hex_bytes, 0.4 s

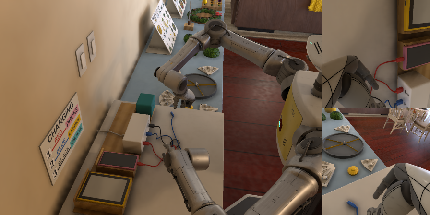R 102 905 1145, -30 94 19, 87 19 45, 10, tips 15 31 134, 16 69 136, 6 47 80, -11 43 71. L 31 898 840, -38 15 91, 7 -98 19, 16, tips 15 -28 134, 16 -74 136, 7 -47 80, -11 -44 71. Base. Camera 1805, 1 63 78, 100 -2 0

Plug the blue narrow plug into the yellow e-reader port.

7F67E29AE5E5961834E768008008008008008008008008008008008008037FE7FC800800800D74800800800800800800800800800800800800800800800
